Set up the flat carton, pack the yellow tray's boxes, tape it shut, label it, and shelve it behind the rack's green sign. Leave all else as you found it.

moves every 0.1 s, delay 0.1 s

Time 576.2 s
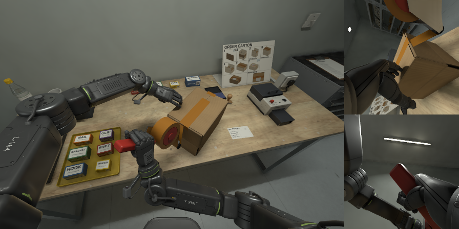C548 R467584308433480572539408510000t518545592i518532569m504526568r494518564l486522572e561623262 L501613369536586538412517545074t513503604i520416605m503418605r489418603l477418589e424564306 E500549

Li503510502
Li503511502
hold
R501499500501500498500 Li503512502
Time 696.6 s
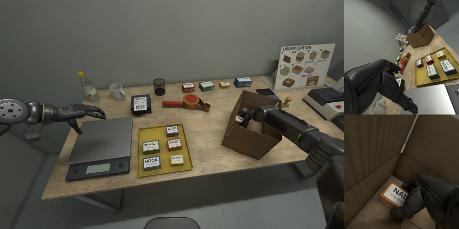C548 R604656376473596502543510590044t512509605i517566606m503566606r490565602l477564592e605582284 L427601327521597515421526444080t513510603i518411604m503410605r490410602l477412586e374564239 E500549

Rt500492500i500508500m500508500r500509500l500511500
Rt500490500i500511500m500511500r500512500l501511499
Rt500493500i500508500m500508500r500509500l501508499
Rl500504498
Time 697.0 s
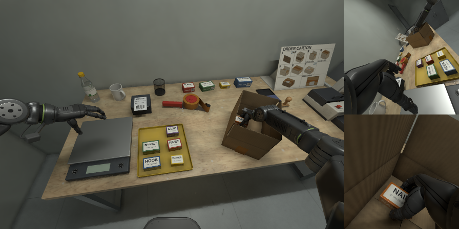C548 R604656376473596502543510590061t512502605i517576606m503575606r490575602l477575592e605582284 L427601327521597515421526444080t513510603i518411604m503410605r490410602l477412586e374564239 E500549

Rt500501500r500501500
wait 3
R500498498
R499496498
R499492498
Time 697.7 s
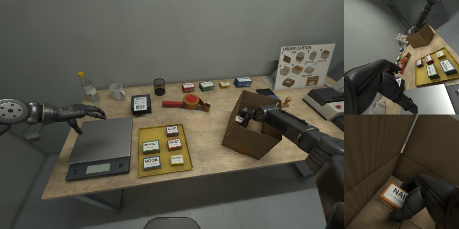C548 R604656376473596502543510590063t512501605i517577606m503577606r490578602l477576591e606581284 L427601327521597515421526444080t513510603i518411604m503410605r490410602l477412586e374564239 E500549

R500487499e505491500
R501480500
R501474500
R501468500
